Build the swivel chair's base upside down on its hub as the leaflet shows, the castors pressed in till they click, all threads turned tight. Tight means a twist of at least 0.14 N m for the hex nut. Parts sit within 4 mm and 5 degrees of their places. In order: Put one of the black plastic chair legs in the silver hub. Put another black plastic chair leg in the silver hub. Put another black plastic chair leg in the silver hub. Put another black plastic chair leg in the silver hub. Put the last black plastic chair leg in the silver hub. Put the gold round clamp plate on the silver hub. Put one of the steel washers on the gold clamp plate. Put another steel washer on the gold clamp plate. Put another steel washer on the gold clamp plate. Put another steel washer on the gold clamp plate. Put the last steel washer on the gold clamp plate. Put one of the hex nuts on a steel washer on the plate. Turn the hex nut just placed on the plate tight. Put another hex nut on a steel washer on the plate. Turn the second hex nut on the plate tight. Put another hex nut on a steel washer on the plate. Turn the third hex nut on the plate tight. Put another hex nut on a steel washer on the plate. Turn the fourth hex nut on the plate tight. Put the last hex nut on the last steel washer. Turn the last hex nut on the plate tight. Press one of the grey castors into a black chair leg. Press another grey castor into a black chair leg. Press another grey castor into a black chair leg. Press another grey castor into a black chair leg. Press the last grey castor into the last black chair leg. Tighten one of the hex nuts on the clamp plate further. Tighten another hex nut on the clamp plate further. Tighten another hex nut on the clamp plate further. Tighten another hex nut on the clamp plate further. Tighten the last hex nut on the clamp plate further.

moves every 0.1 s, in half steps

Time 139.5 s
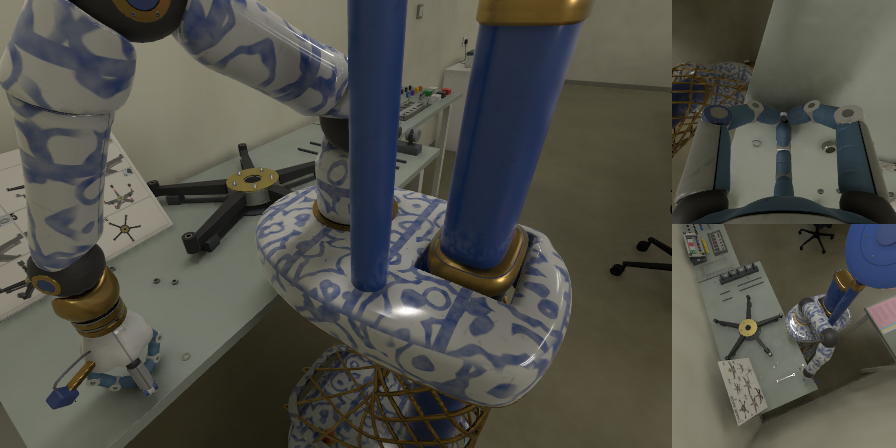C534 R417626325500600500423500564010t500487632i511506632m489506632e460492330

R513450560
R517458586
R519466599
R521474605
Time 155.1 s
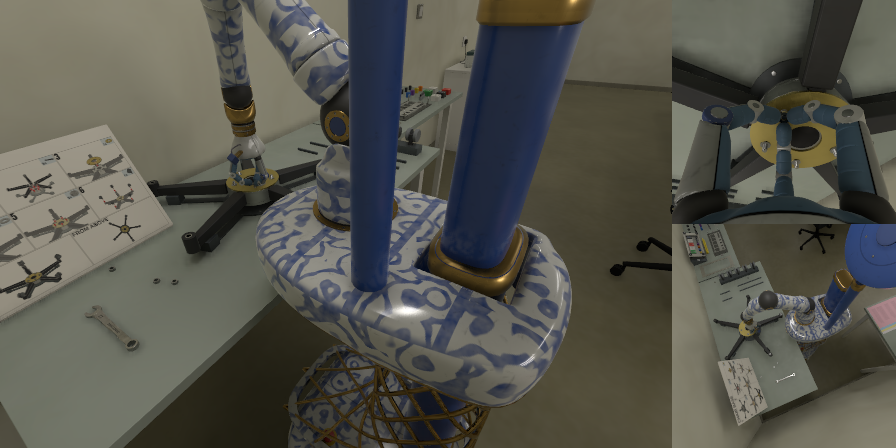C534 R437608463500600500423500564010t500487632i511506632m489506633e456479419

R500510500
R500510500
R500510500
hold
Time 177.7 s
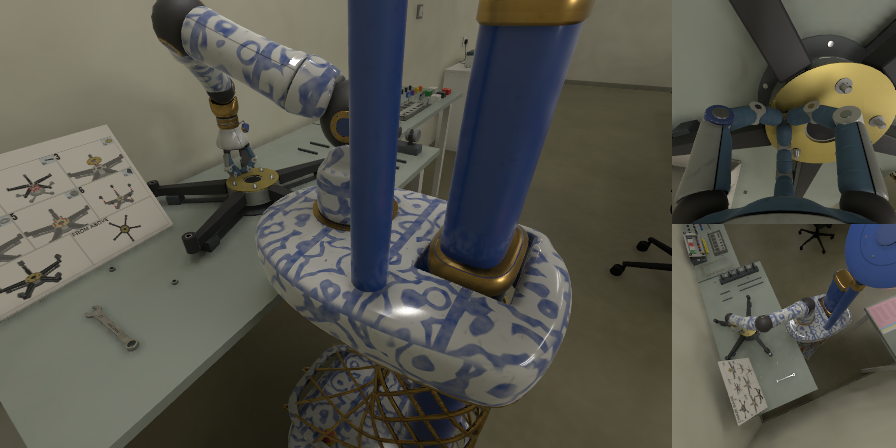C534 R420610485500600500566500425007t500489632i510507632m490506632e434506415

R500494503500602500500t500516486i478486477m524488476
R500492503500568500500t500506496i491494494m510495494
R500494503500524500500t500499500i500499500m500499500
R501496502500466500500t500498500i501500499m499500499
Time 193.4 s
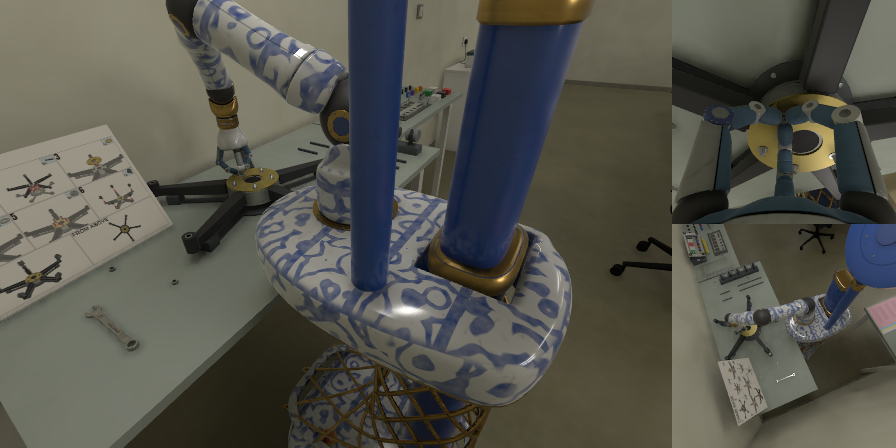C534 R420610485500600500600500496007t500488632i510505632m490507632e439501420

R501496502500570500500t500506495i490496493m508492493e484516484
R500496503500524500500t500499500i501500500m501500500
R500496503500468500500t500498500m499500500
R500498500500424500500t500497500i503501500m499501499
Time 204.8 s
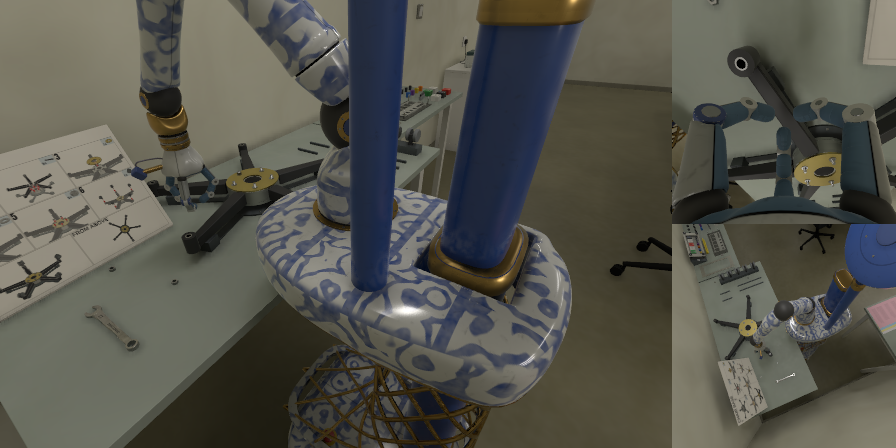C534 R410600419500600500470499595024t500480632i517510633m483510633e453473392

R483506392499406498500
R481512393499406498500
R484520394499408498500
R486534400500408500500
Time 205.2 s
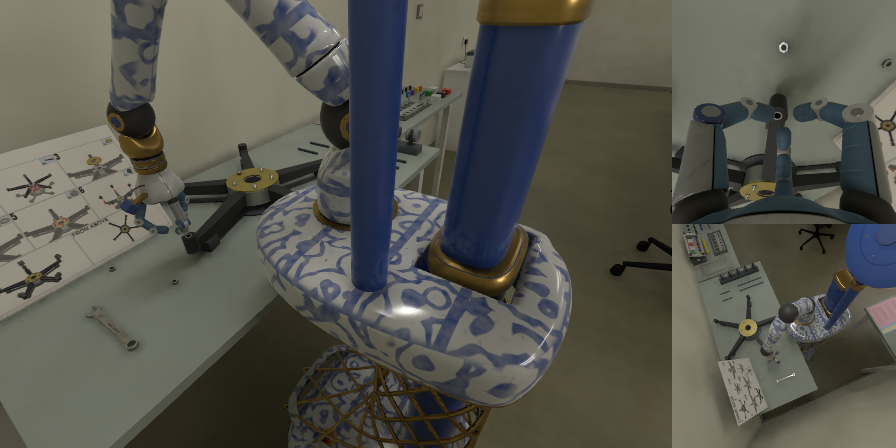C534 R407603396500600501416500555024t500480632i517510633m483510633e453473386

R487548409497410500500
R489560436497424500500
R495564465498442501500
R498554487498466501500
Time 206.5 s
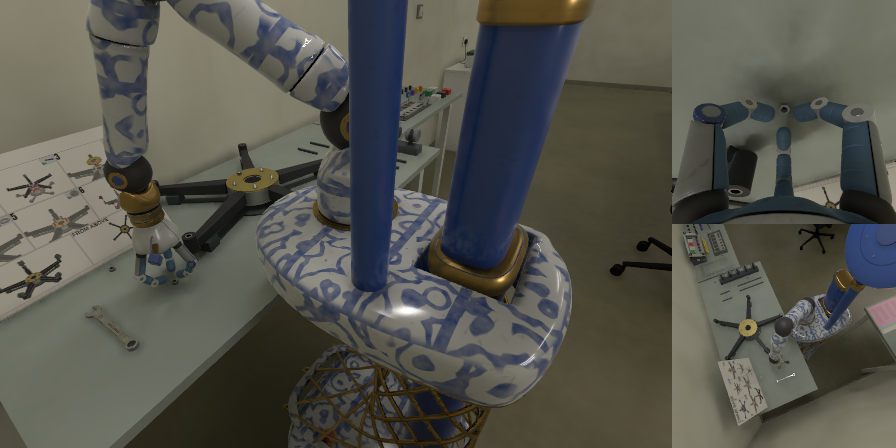C534 R405624384500600499400500509024t500480632i517510633m483510633e439487384

R500528500
R501524502
R501518502
R500510500
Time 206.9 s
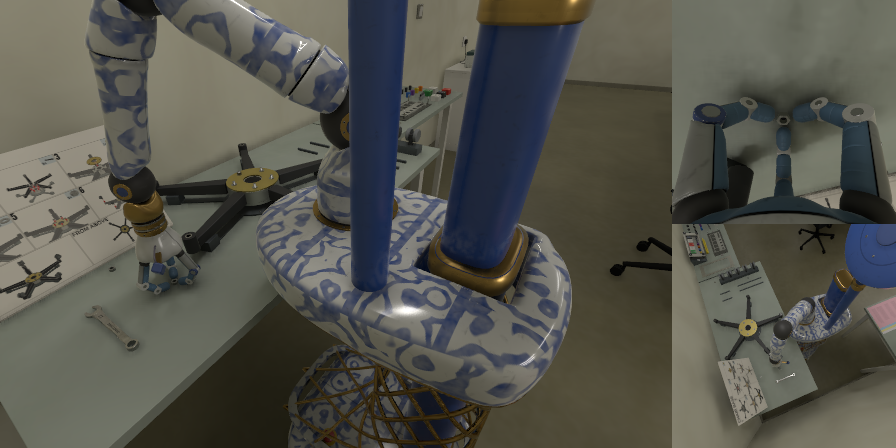C534 R405628384500600499400500509023t500480632i517510632m483510632e436490384

R500506500t500505501i496498501m504498501
R500502500t500504501
Rt500504501
R503502500t500504500i496498500m504498500
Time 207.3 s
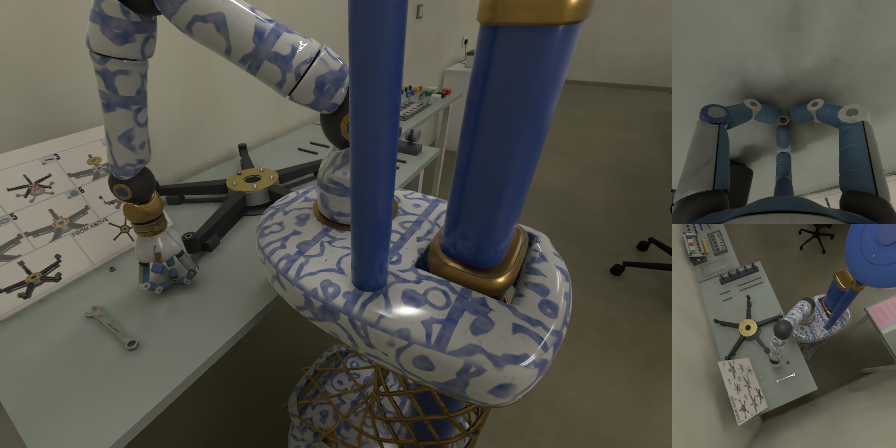C534 R405628384500600499400500509015t500485632i513508632m486508632e436490384

Ri496498500m504498500
R500500500t500504500i496497500m504498500
R500500500t500499500i500499500m501500500
Rt500501499i497498498m503498498
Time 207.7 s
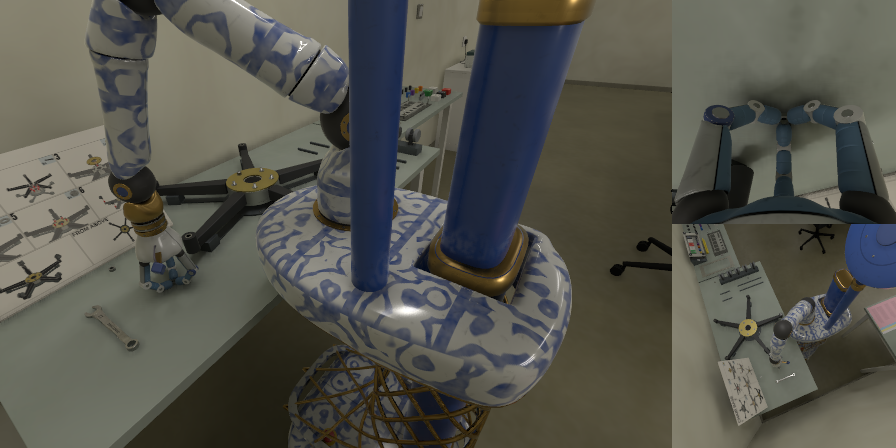C534 R405628384500600499400500509009t500488633i511507633m489506633e437490384

Rt500503497i495497496m505497496
hold
Rt500504498
hold
hold
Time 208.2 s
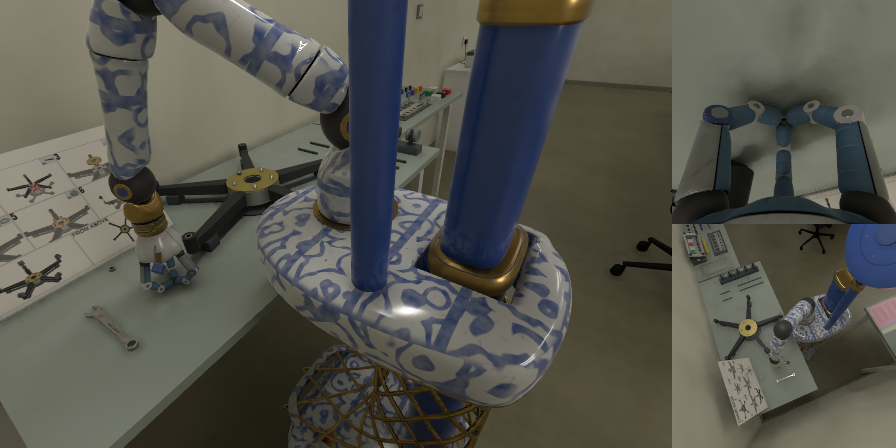C534 R405628384500600499400500509008t500488632i510506632m489506632e436490384

R500482500500498500500
R501460502500494500500
R504434509500476500500
R507418520502456499500
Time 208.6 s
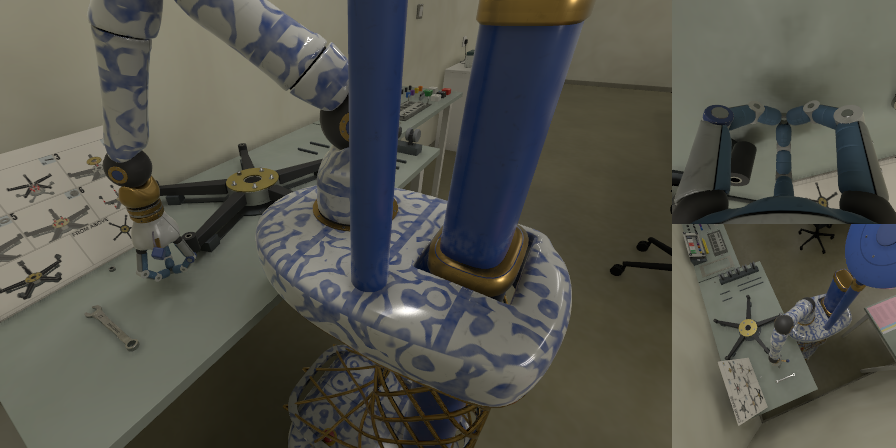C534 R405618386500600500400500497008t500488632i510506632m489506632e441484386

R513414542502444499500
R521422564500440500500
R524438583499438498500
R528454595500438497500
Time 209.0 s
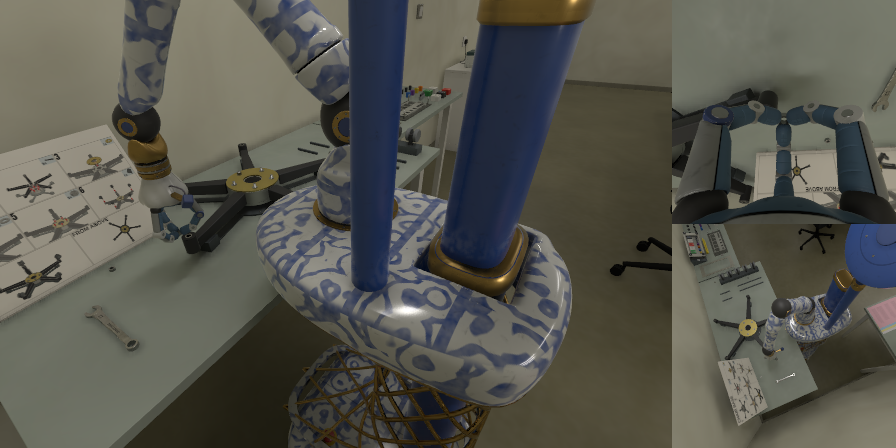C534 R410603400500600500411500454008t500488632i510506632m489506632e454473397

R530470601502438499500
R531480603500438500500
R532488605499438498500
R532492607502436499500
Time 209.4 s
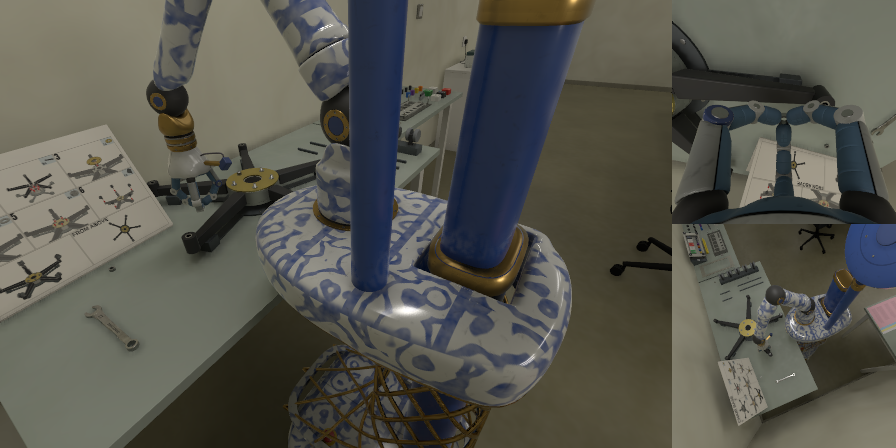C534 R415599419500600499435499424008t500488632i510506632m489506632e463471411

R532494607502436499500
R533494606500438500500
R531494606500438500500
R531494606502438499500
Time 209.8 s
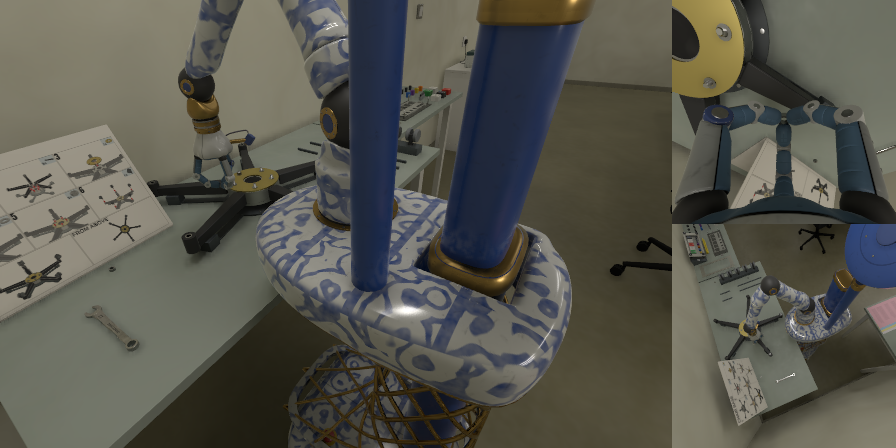C534 R423598445500600499482499402008t500488632i510506632m489506632e472473425

R531494606502438499500
R532496607500438500500
R533498606500436500500
R532498605502436499500
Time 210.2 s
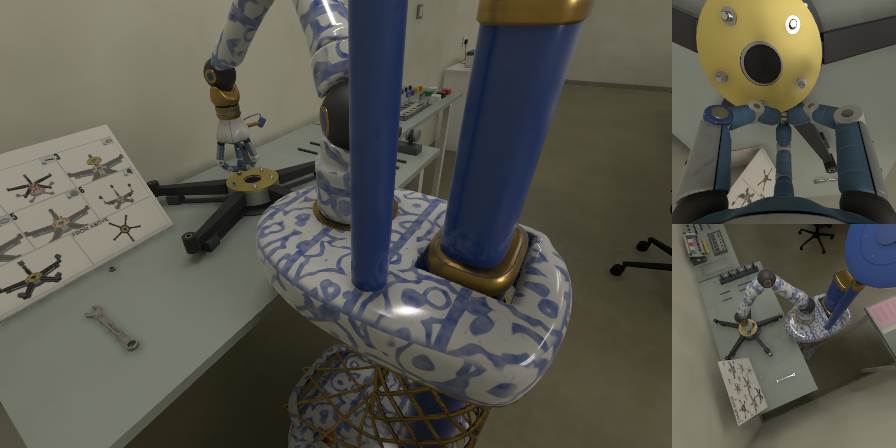C534 R430597467500600499527499404008t500488632i510506632m489506632e481478438

R531502606502438499500
R531510603500440500500
R526522589501444502500
R521530568501454502500
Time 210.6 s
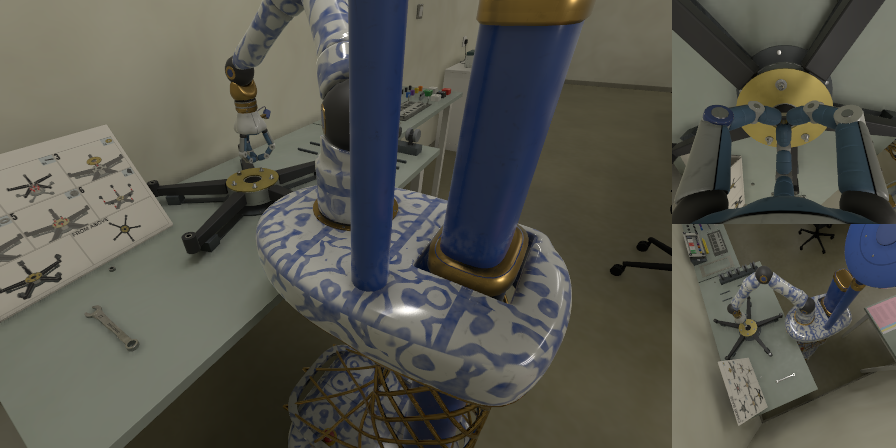C534 R436600487500600499564500423008t500488632i510506632m489506632e489487449

R509534537503470500500
R503532515502486499500
R498520501
hold
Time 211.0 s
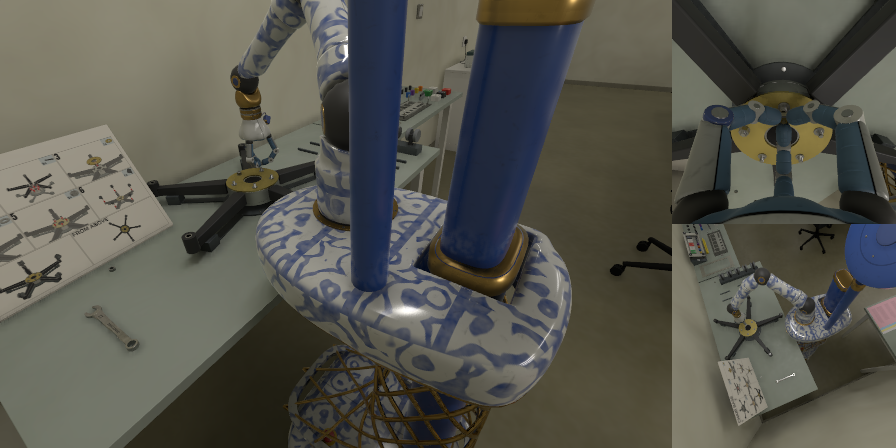C534 R437605491501600500571499429008t500488632i510506632m489506632e490493453

R502500499501500502500
hold
R500498500
hold
R498502501
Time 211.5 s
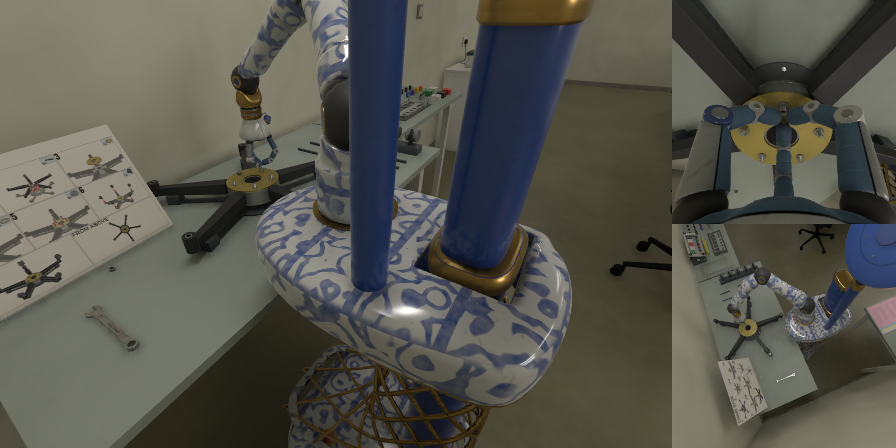C534 R437605491500600500571500430008t500488632i510506632m489506632e490493453

R498506504
R498508504
R498506501
R499506498
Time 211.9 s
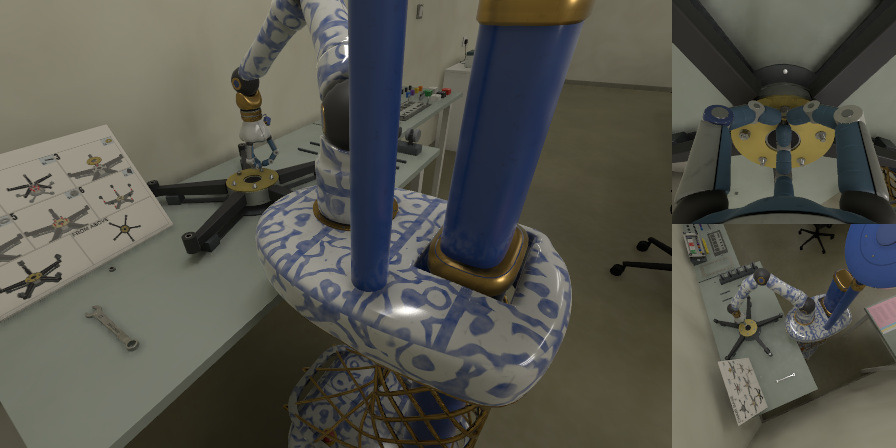C534 R436607491500600500571500430008t500488632i510506632m489506632e489494454

R500506497
R502506499
R500506500
R500506500
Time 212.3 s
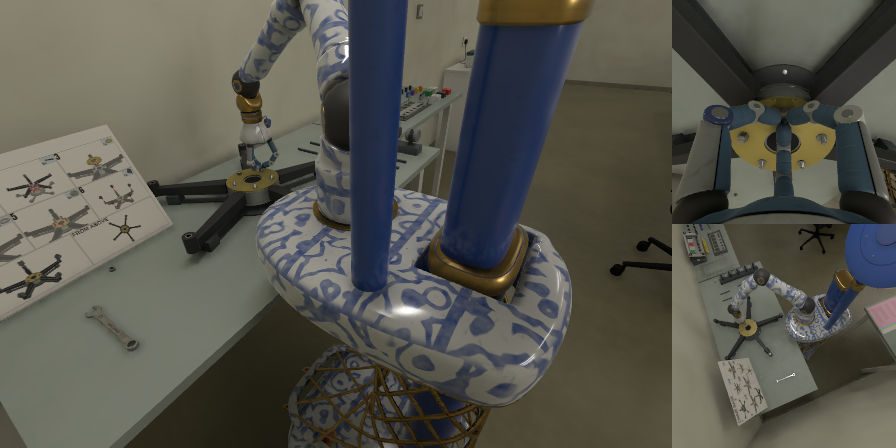C534 R436608491500600500571500430008t500488632i510506632m489506632e489495454

R500504500
R500500500t500502499i496498498m503498498
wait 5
R500504500
R500506500500506500500
R500506500500544500500
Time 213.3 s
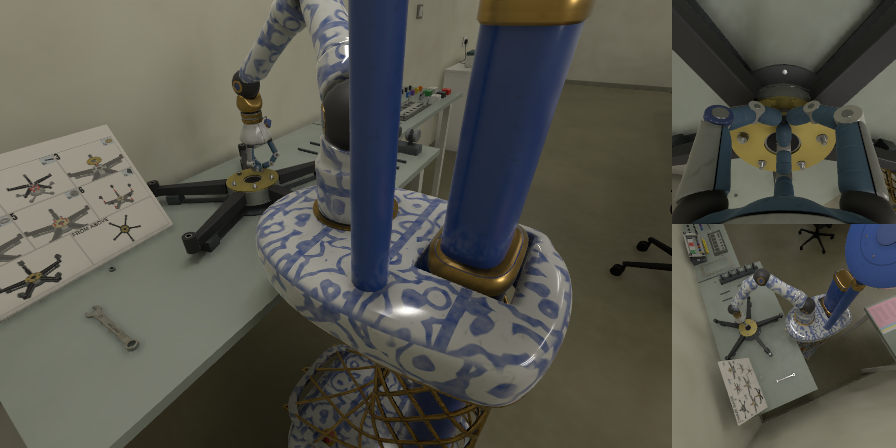C534 R436608491500600500570500428008t500488631i510506632m489506631e489495454

R500506500500586500500
R500504500500608500500
R500504500500612500500
R498504501500612500500
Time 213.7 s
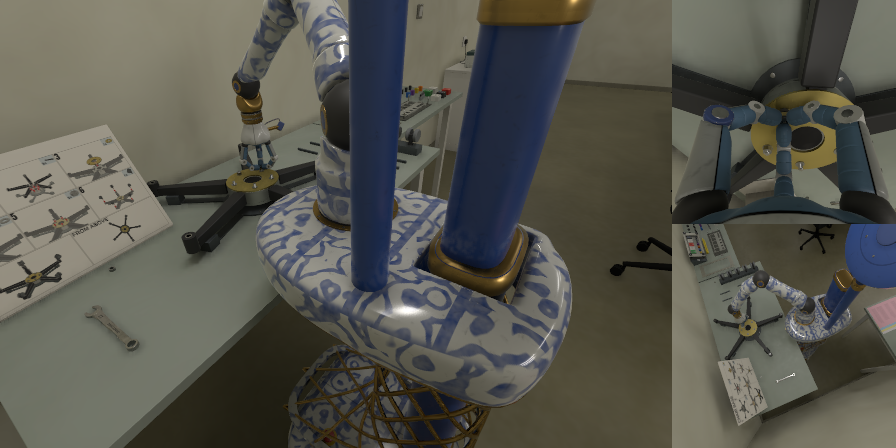C534 R436608491500600500518500402008t500488631i510506631m489506631e484492451

R498504501500612500500
R500504503500614500500
R500504503500614500500
R500504503500612500500
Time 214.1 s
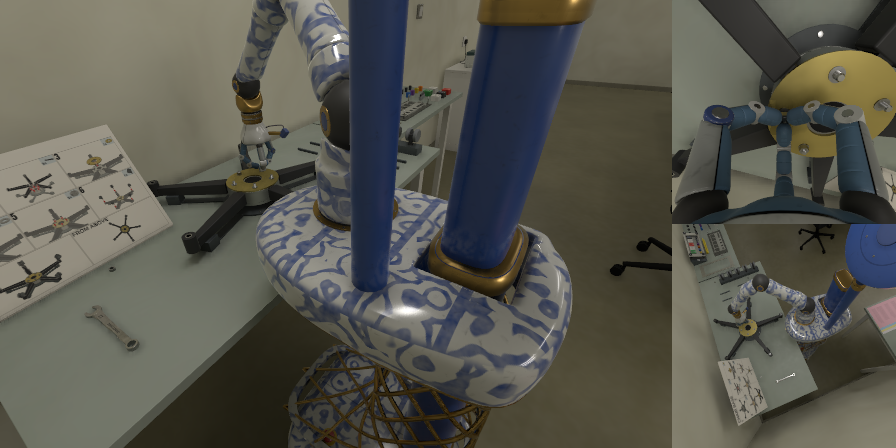C534 R436609491500600500433500425008t500488631i511506632m489506631e477490447

R500504503500612500500
R500502503500612500500
R500502503500614500500
R500502503502614499500
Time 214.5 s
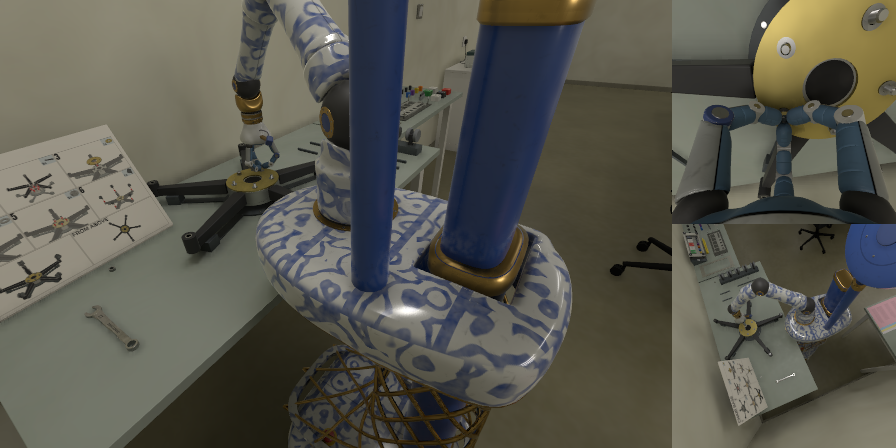C534 R436609491500600499400500496008t500488631i511506632m489506631e471489443

R500502503502614499500
R500502503500612500500
R500502503501612502500
R500502503501612502500
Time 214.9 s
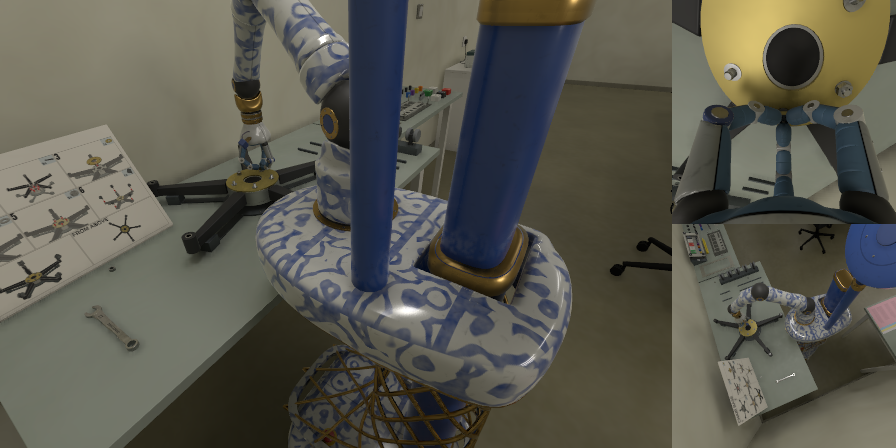C534 R436609491500600500428500570008t500488632i511506632m489506631e465489439

R500502503500614500500
R501502504500614500500
R502502503502614499500
R501502502502612499500
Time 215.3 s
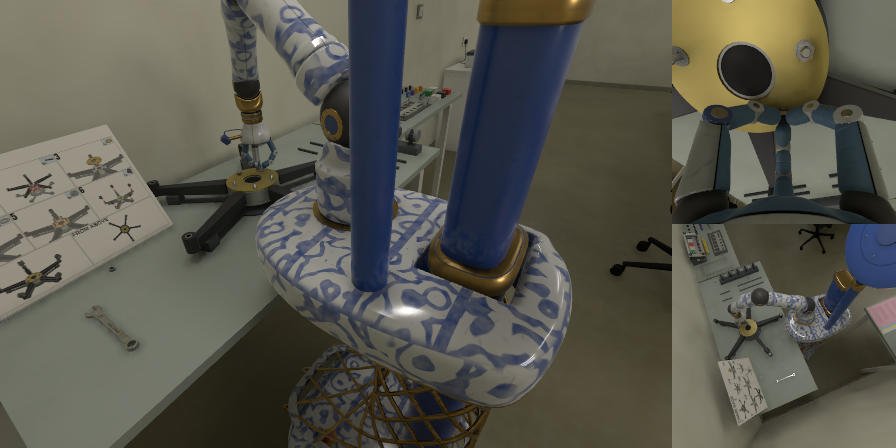C534 R436609491500600500502500600008t500487632i510505632m489505631e458490435

R501502502500612500500
R501502502501614502500
R500502503501612502500
R500502503500612500500t500504497i495498497m504498498
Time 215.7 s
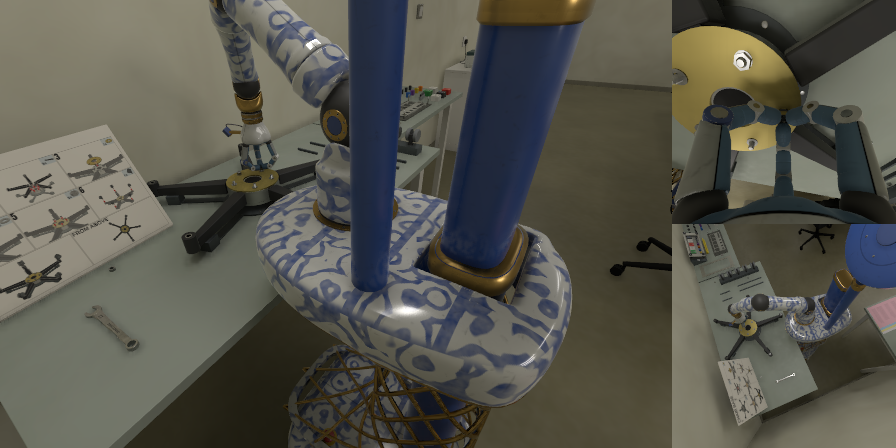C534 R436609491500600500566500575008t500487632i510506632m489505631e453493431

R500502503500612500500t500505497i494497496m505497497
R500500503502612499500
R501500502502612499500i494496495m507496496
R500502503501614502500t500506496i493496495m508496495
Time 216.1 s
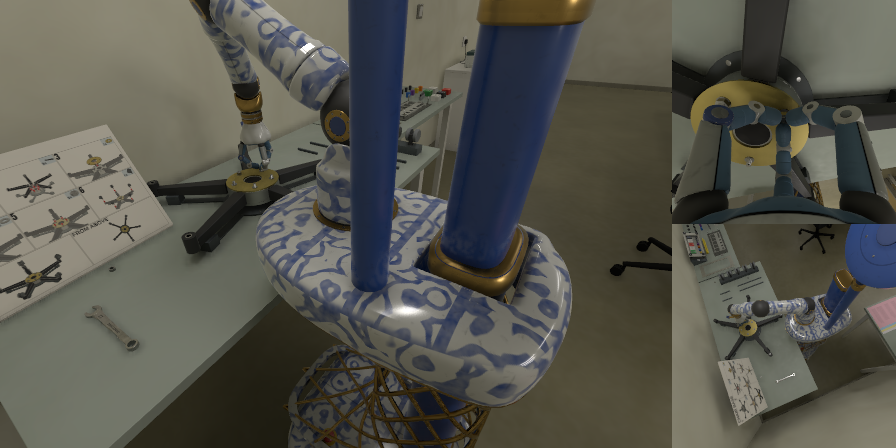C534 R436609491500600500600500494008t500488632i509506631m489506632e447496427

R500502503501614502500m509495495
R500500503500612500500t500507496i492495494m510495494
R500500503500612500500
R500500503500612500500e471528479
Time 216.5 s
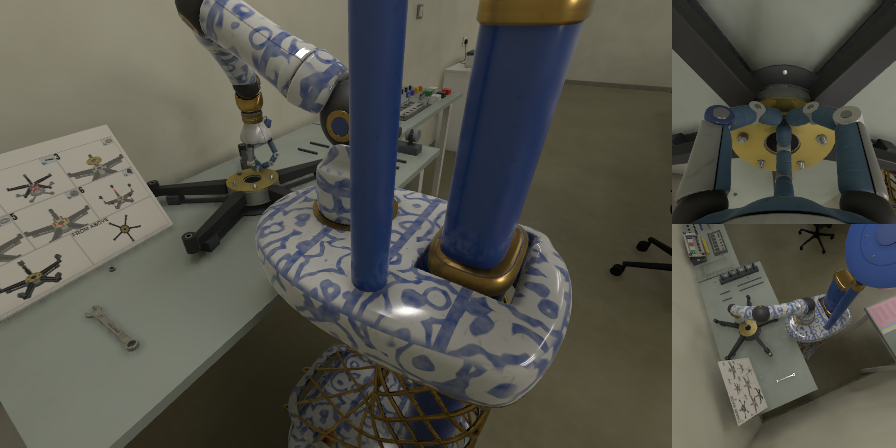C534 R436609491500600499572500430007t500489632i509507632m489506632e442500423

R500502503500606500500t500505497i494495495m508495495
R500502503502572499500t500501498i498498498m503498498
R500502503502526499500t500499500i501500500m499500500
R500502503500464500500t500498500
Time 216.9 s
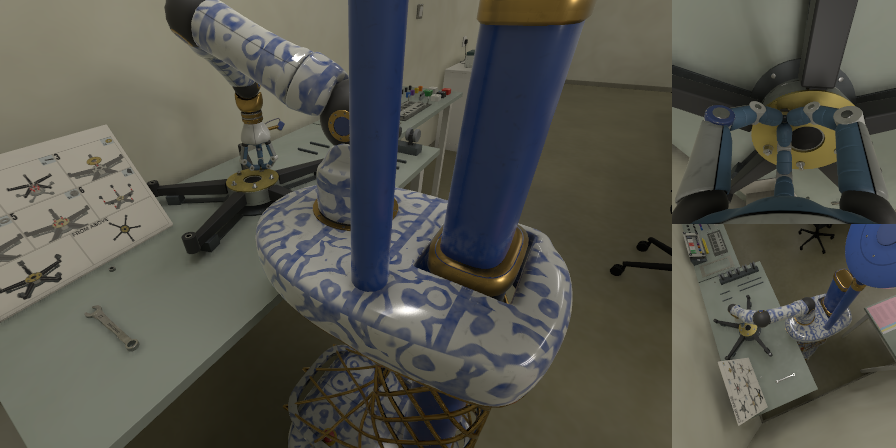C534 R436609491500600500519500402008t500489631i510507632m489507632e438504421

R500502503500414500500t500497501i502501500m498501500
R501500502500392500500t500496500i502501500m497502500
R500500500499386498500t500496500i504502500m497502500
R500500500500386500500m497502500
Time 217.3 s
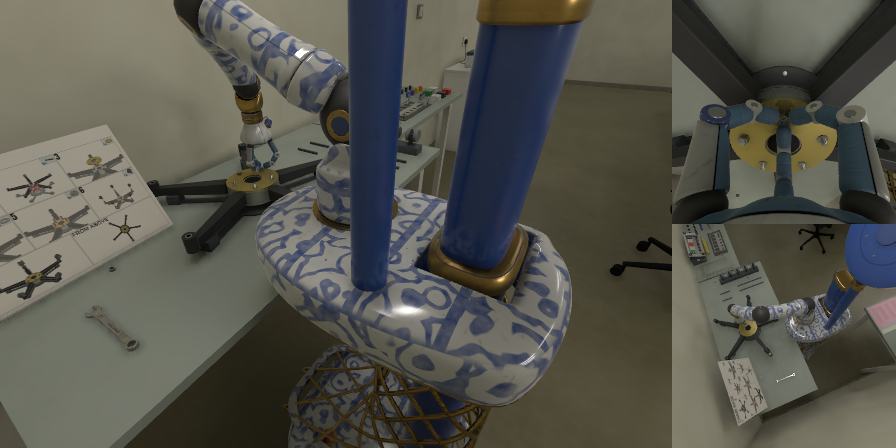C534 R436609491500600500578500437015t500485632i512509632m486508632e442500424

R500500500500388500500t500498500m498501500
R502500499500388500500i502500500m499500500
R500500500500388500500t500499501m500500501
R500498500500388500500t500499501
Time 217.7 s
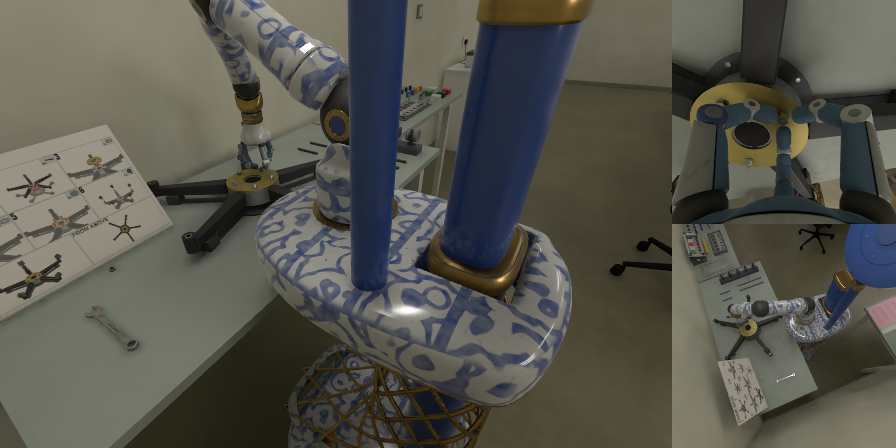C534 R436609491500600500599500514019t500483632i515509632m484509632e448495428

R500498500500386500500i501500501
R500500500500386500500m501500500
R500500500500388500500
R500500500499388498500
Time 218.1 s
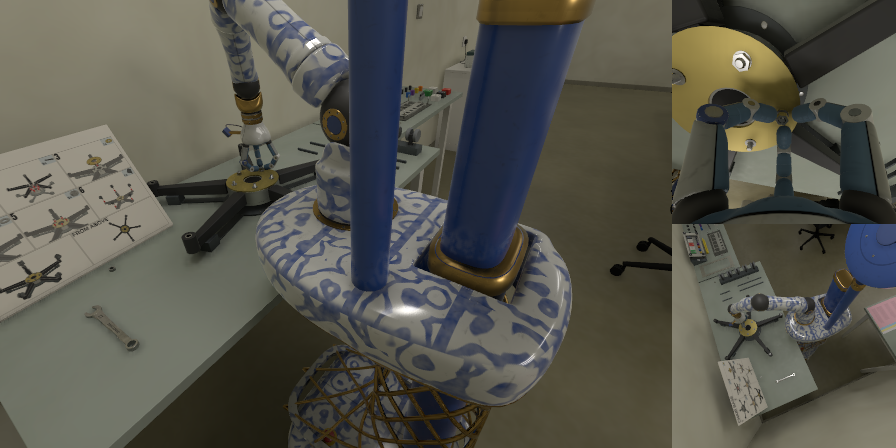C534 R436609491500600500557500582020t500482633i516509633m484509633e454492432

R502500499499388498500
R500500500500388500500e526492516
R500500500500388500500
R499500498500386500500
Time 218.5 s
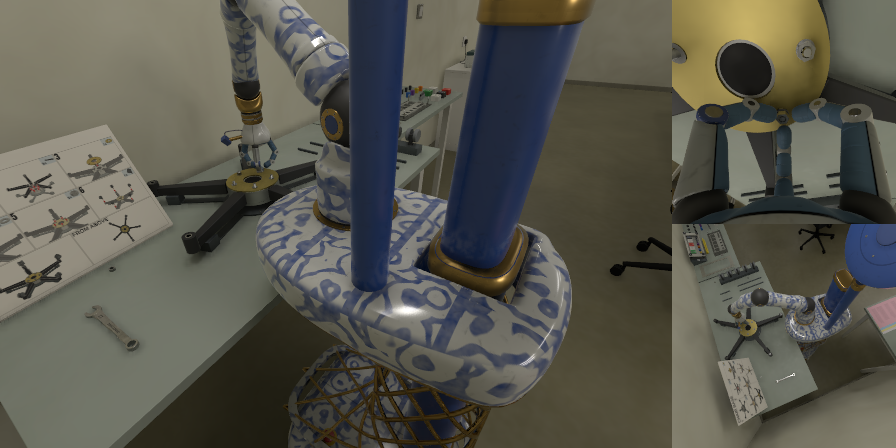C534 R436609491500600500479500598020t500482633i516509633m485509633e460490436

R500500500499386498500
R502500499499388498500
R500500500499388498500
R500500500498388501500
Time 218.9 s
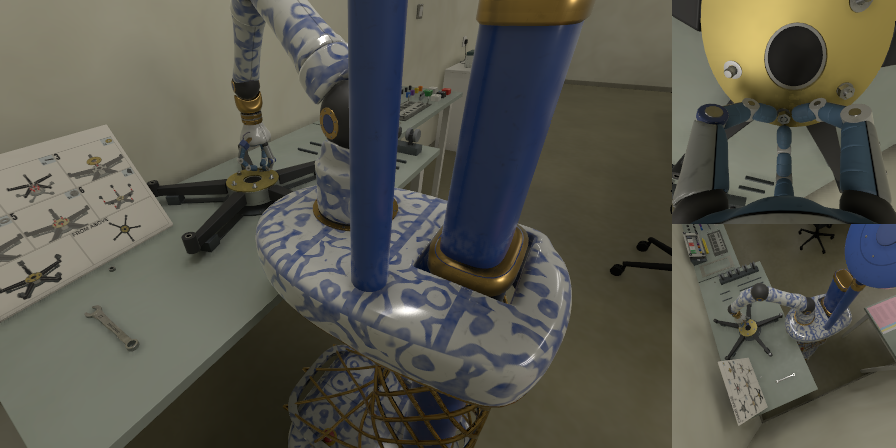C534 R436609491501600500414500551020t500482633i516509633m485509633e466489440

R500500500498388501500
R500500500500388500500
R500500500499388498500
R502500499499388498500
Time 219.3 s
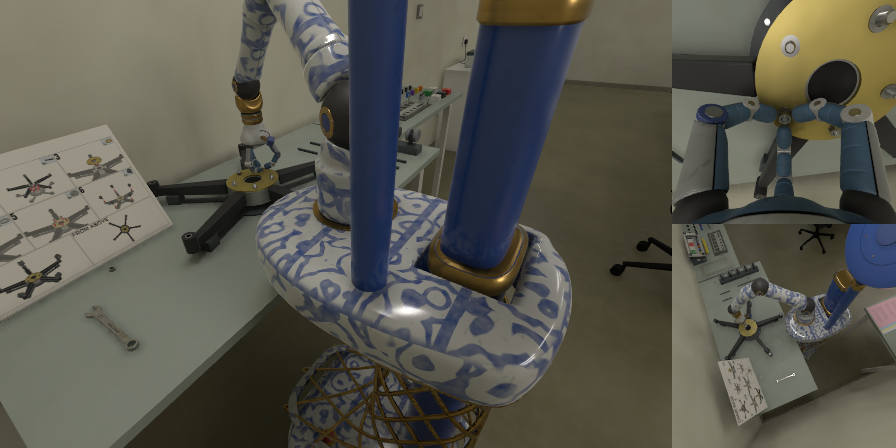C534 R436609491500600500404500472020t500482633i516509633m485509633e473490445

R502500499500388500500
R499500498500388500500
R499500498500386500500
R500500500500386500500
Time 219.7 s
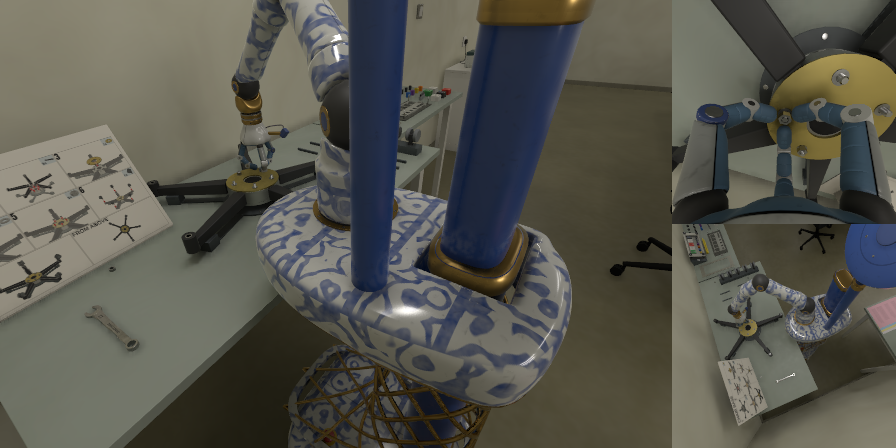C534 R436609491500600500455500411020t500482633i516509633m485509633e479491449

R500500500500388500500
R500500500499388498500
R500500500499388498500
R500500500498388501500
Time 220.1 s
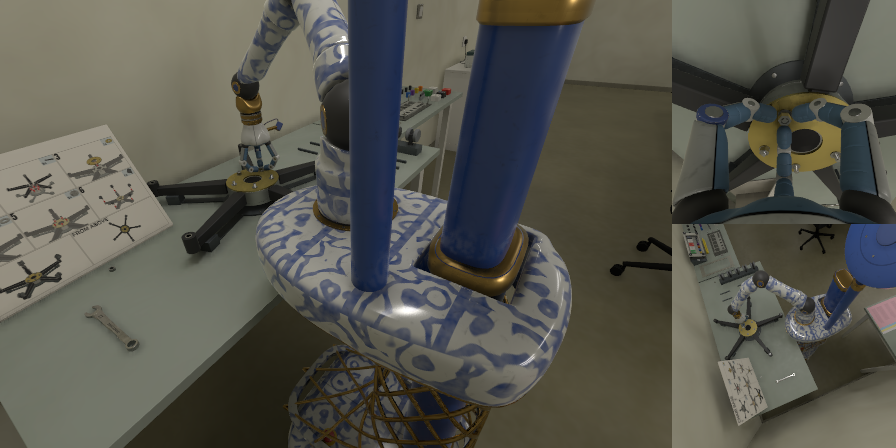C534 R436609491501600500525500403020t500482633i516509633m485509633e486494453

R500500497498396501500
R499502498500432500500
R500500500
hold
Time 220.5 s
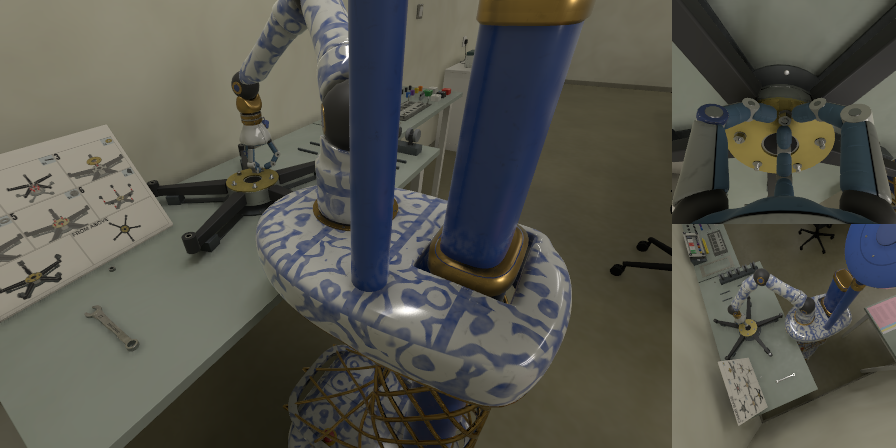C534 R436609491500600500576500435020t500482633i516509633m485509633e489496455

hold
hold
R500500500500500500500
Rt500505500i496497500m505497500
R499502498
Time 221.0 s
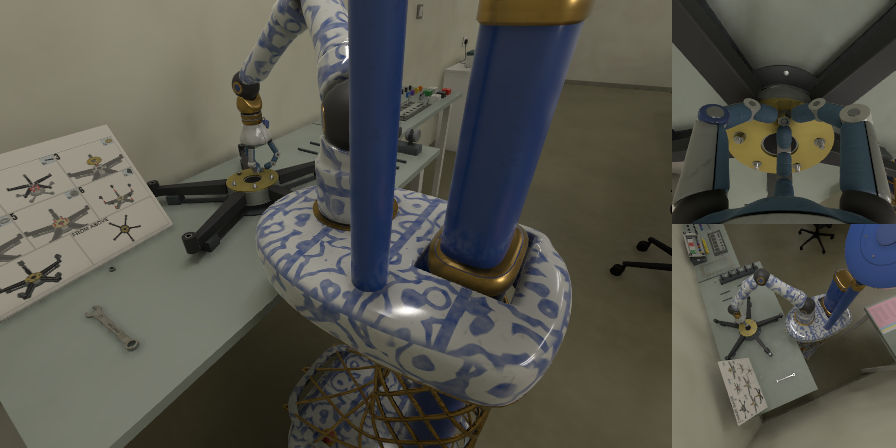C534 R436609491500600500576500435018t500483633i515509633m485509633e490496455

R500502497500524500500t500505500i495497500
R502502499500568500500t500504500i495497499m500500499
R500500500500600500500t500504497i493497495m507496495
R500500500500612500500t500514489i482490483m519489483
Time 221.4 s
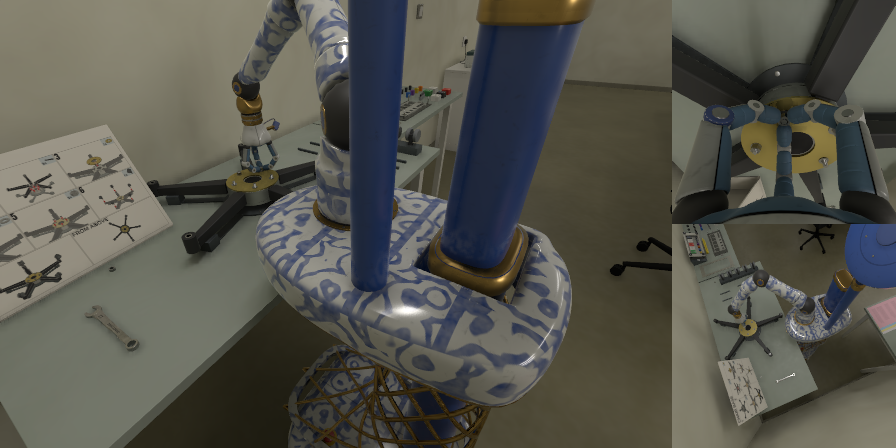C534 R436609491500600500543500410011t500487633i512506633m488507633e486494453

R500500500501612502500t500521481i474485471m528484471
R500498500501612502500t500522480i473485469m528484469
R500496500500612500500t500520482i474485471m527484471
R500496500500612500500t500520483
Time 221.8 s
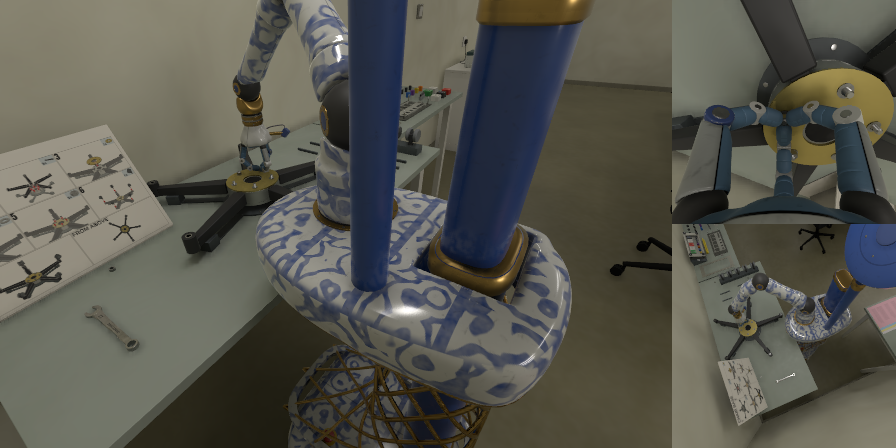C534 R436610491500600500454499411006t500489630i510506631m490505631e480492450

R500494500502612499500
R500494500500612500500
R500494500500612500500
R500494500500612500500
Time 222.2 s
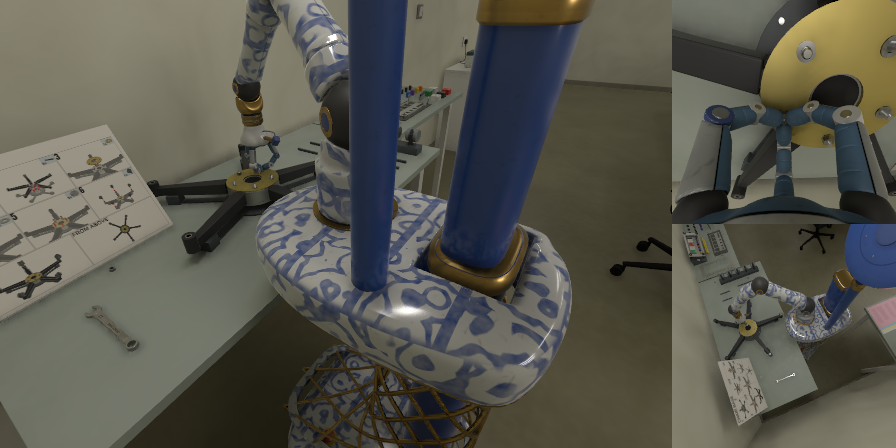C534 R436610491500600500404500473006t500489631i510506631m491505631e474490446

R500494500500612500500
R500494500500612500500
R500494500500612500500
R501494502503612500500
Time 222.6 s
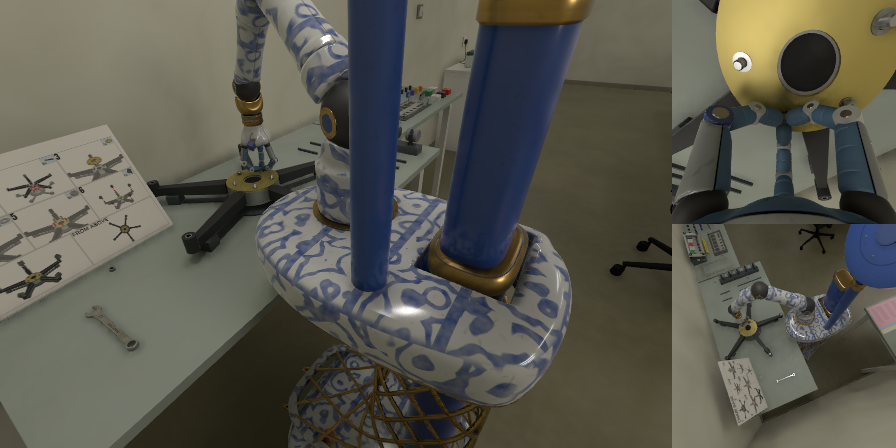C534 R436610491500600499409500542006t500489631i510506631m491505631e467490442

R501494502503612500500
R501494502500612500500
R500494503500612500500
R500494503501612502500
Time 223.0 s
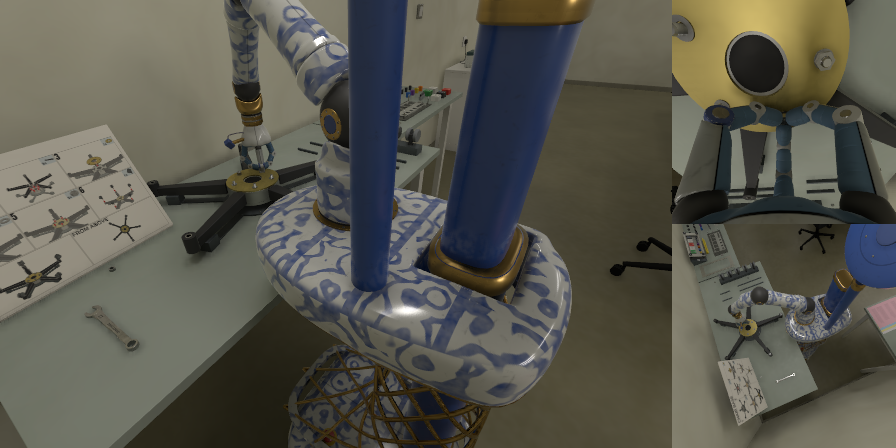C534 R436610490500600500479500598006t500489631i510506631m491505631e461491437

R500492503501612502500
R501492502500612500500
R500492503500612500500
R500492503503612500500
